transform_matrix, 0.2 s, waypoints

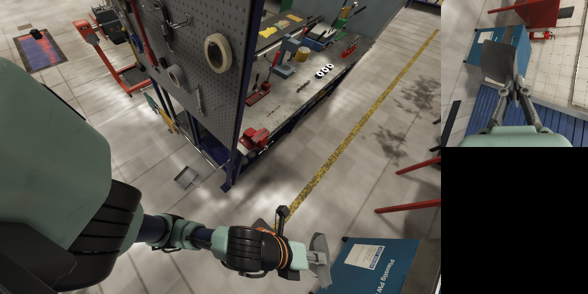R 428 113 1374, 86 23 -46, 44 12 89, 3. Base. Head 113 60. Camera 174 61 1859, -20 46 -87, 92 40 0
matrix: -0.260 0.440 0.860 0.428 0.966 0.116 0.232 0.113 0.002 0.890 -0.455 1.374; gripper: 0.003
base: 0.000 0.000 0.000
head: 1.978 1.047

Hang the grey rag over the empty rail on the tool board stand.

matrix: -0.258 0.441 0.859 0.427 0.966 0.114 0.232 0.113 0.004 0.890 -0.456 1.374; gripper: 0.000
base: -0.027 0.012 0.034
